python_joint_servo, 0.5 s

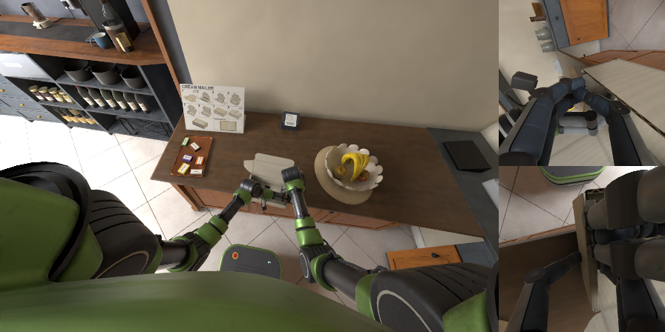R joints -16 5 84 -28 -98 -71, 473 -137 28, 2 19 -98, 7 98 19, 4, tips 0 -7 140, 12 14 144, -12 14 145. L joints -26 -2 85 23 -60 -79, 429 -120 75, 5 -93 -37, 27 36 -89, 0, tips 0 -4 139, 12 -4 145, -12 1 144. Torso joints 764. Base. Camera 96 12 924, 51 9 -86, 18 -98 0
right.servo_j([-0.275, 0.080, 1.470, -0.480, -1.713, -1.247])
right.gripper.move(0.004)
right.move_thumb(0.000, -0.007, 0.140)
right.move_index(0.012, 0.014, 0.144)
right.move_middle(-0.012, 0.014, 0.145)
left.servo_j([-0.460, -0.040, 1.483, 0.400, -1.040, -1.372])
left.gripper.move(0.000)
left.move_thumb(0.000, -0.004, 0.139)
left.move_index(0.012, -0.004, 0.145)
left.move_middle(-0.012, 0.001, 0.144)
torso.move(0.764)
base.move(0.000, 0.000, 0.000)

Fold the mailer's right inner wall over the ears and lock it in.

right.servo_j([-0.278, 0.077, 1.481, -0.479, -1.726, -1.250])
right.gripper.move(0.000)
right.move_thumb(0.000, 0.000, 0.139)
right.move_index(0.012, 0.007, 0.142)
right.move_middle(-0.012, 0.005, 0.142)
left.servo_j([-0.397, -0.092, 1.661, 0.266, -1.239, -1.323])
left.move_thumb(0.000, -0.019, 0.128)
left.move_index(0.012, 0.018, 0.133)
left.move_middle(-0.012, 0.020, 0.133)
